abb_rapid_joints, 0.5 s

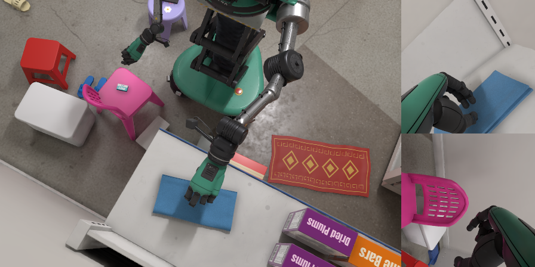R joints -27 36 -17 102 -60 -47 46, 309 -399 578, 20 -76 -61, 96 26 -1, 34, tips 15 13 125, 15 80 126, 7 43 74, -10 40 66, -21 39 60. L joints 104 20 -52 39 47 -61 13, 800 239 1164, 37 0 -93, -93 1 -37, 12, tips 15 -33 124, 24 -60 125, 6 -60 126, -10 -40 66, -22 -39 59. Torso joints 212. Camera 909 293 2189, -25 -11 -96, -47 88 2
T_ROB_R: MoveAbsJ [-27.5,36.0,-16.7,101.8,-59.8,-47.3,45.7], vmax, fine, tool0;
T_ROB_R: g_MoveTo 33.8;
T_ROB_R: Set_thumb [15.1,13.1,124.5];
T_ROB_R: Set_index [15.1,80.3,125.7];
T_ROB_R: Set_middle [6.5,43.4,73.8];
T_ROB_R: Set_ring [-9.7,40.3,65.8];
T_ROB_R: Set_little [-21.0,38.6,59.8];
T_ROB_L: MoveAbsJ [104.1,19.9,-51.8,39.4,46.8,-60.6,13.3], vmax, fine, tool0;
T_ROB_L: g_MoveTo 12.0;
T_ROB_L: Set_thumb [15.1,-33.1,124.2];
T_ROB_L: Set_index [23.8,-60.1,125.5];
T_ROB_L: Set_middle [6.0,-60.2,125.6];
T_ROB_L: Set_ring [-9.7,-39.9,65.7];
T_ROB_L: Set_little [-21.5,-39.1,59.5];
Set_torso [211.9];

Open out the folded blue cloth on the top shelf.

T_ROB_R: MoveAbsJ [-27.5,36.0,-16.7,101.8,-59.8,-47.3,45.6], vmax, fine, tool0;
T_ROB_R: g_MoveTo 33.9;
T_ROB_R: Set_index [15.2,81.1,125.7];
T_ROB_R: Set_middle [6.5,43.5,73.7];
T_ROB_R: Set_ring [-9.7,40.0,65.7];
T_ROB_R: Set_little [-20.7,38.6,60.0];
T_ROB_L: MoveAbsJ [101.9,21.3,-51.6,42.2,46.3,-59.6,14.6], vmax, fine, tool0;
T_ROB_L: g_MoveTo 11.7;
T_ROB_L: Set_thumb [15.2,-33.0,124.8];
T_ROB_L: Set_index [23.9,-60.2,125.7];
T_ROB_L: Set_middle [6.0,-60.4,125.7];
T_ROB_L: Set_ring [-10.6,-40.0,65.7];
T_ROB_L: Set_little [-20.7,-39.2,59.6];
